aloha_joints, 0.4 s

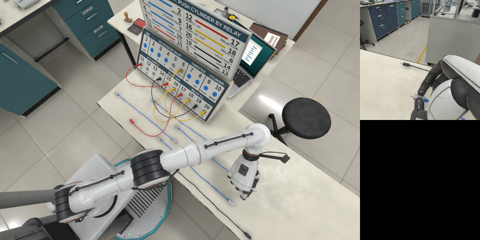R joints 31 59 53 -77 112 131, 546 -518 63, 0 -51 -86, -100 0 -1, 0, tips 25 52 154, 26 79 156, 9 64 89, -14 61 80, -31 59 73. Torso joints 474. Base. Camera 382 -278 892, 24 26 -93, 64 -76 -5
[0.540, 1.027, 0.920, -1.352, 1.956, 2.282, 0.00, 0.025, 0.052, 0.154, 0.026, 0.079, 0.156, 0.009, 0.064, 0.089, -0.014, 0.061, 0.080, -0.031, 0.059, 0.073, 0.474, 0.000, 0.000, 0.000]

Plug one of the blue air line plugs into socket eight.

[0.562, 0.880, 1.047, -1.408, 1.866, 2.305, 0.00, 0.026, 0.060, 0.150, 0.027, 0.071, 0.153, 0.009, 0.064, 0.089, -0.015, 0.061, 0.079, -0.030, 0.059, 0.073, 0.474, 0.000, 0.000, 0.000]
